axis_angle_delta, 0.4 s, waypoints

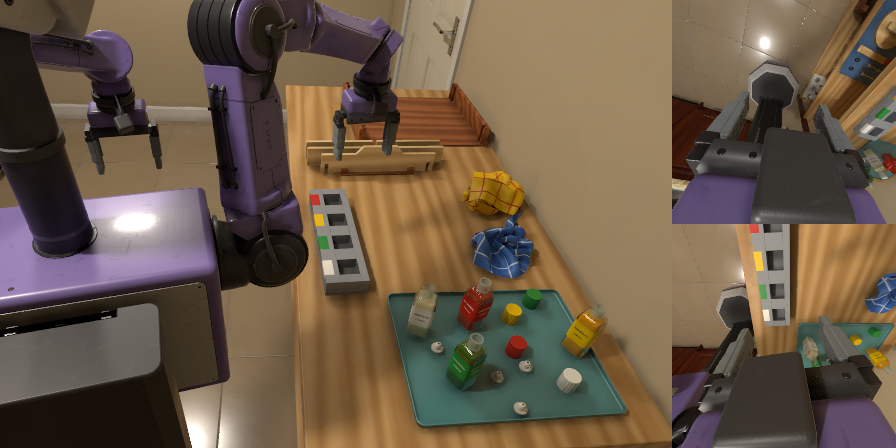R 329 -486 290, 0 0 -100, 0 -100 0, 94. L 422 -41 249, 0 0 -100, 0 -100 0, 94. Base. Camera -436 -151 801, 71 -27 -65, -29 -95 8

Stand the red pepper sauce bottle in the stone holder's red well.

right position: 0.0 0.0 0.0
left position: 0.0 0.0 0.0
base: 0.0 0.0 -2.8
